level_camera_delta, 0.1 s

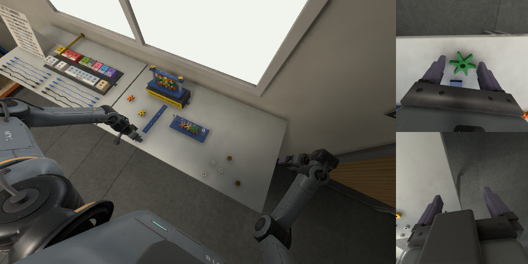R 510 748 90, 0 100 0, 89 0 -46, 94. L -409 830 287, 0 100 0, -78 0 62, 70. Base. Head 28 69. Camera 850, 0 93 36, 100 0 0

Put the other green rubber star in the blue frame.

R500500500 L500505500500500500494
